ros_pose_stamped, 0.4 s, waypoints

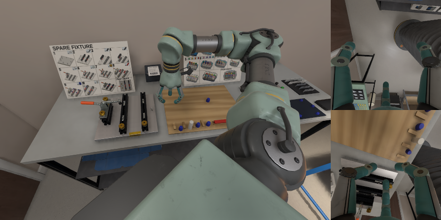R 378 -355 150, 0 0 -100, -69 72 0, 48, tips 0 -32 146, 27 16 146, -28 16 146. L 307 332 323, 0 0 -100, 0 -100 0, 142, tips 0 82 147, 71 -41 147, -71 -41 147. Base. Head -43 49. Camera 82 -53 550, 48 -45 -75, -68 -74 0
right_pose: {position: {x: 0.3776, y: -0.3546, z: 0.1500}, orientation: {x: -0.372, y: 0.928, z: 0.001, w: 0.002}}
right_gripper: {position: 0.0475}
right_thumb: {thumb_x: 0.0000, thumb_y: -0.0317, thumb_z: 0.1463}
right_index: {index_x: 0.0273, index_y: 0.0158, index_z: 0.1462}
right_middle: {middle_x: -0.0275, middle_y: 0.0163, middle_z: 0.1464}
left_pose: {position: {x: 0.3068, y: 0.3323, z: 0.3235}, orientation: {x: 1.000, y: 0.001, z: 0.000, w: 0.001}}
left_gripper: {position: 0.1421}
left_thumb: {thumb_x: 0.0000, thumb_y: 0.0820, thumb_z: 0.1466}
left_index: {index_x: 0.0711, index_y: -0.0410, index_z: 0.1465}
left_middle: {middle_x: -0.0711, middle_y: -0.0410, middle_z: 0.1465}
base: {forward: 0.0000, left: 0.0000, turn_left: 0.000}
head: {pan: -0.744, tilt: 0.851}

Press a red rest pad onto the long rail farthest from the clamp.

right_pose: {position: {x: 0.2554, y: -0.4540, z: 0.1145}, orientation: {x: -0.416, y: 0.909, z: 0.000, w: 0.000}}
right_thumb: {thumb_x: 0.0000, thumb_y: -0.0318, thumb_z: 0.1462}
right_index: {index_x: 0.0274, index_y: 0.0159, index_z: 0.1461}
right_middle: {middle_x: -0.0273, middle_y: 0.0164, middle_z: 0.1463}
left_pose: {position: {x: 0.3067, y: 0.3320, z: 0.3236}, orientation: {x: 1.000, y: 0.001, z: 0.000, w: 0.001}}
base: {forward: 0.0001, left: 0.0000, turn_left: 0.000}
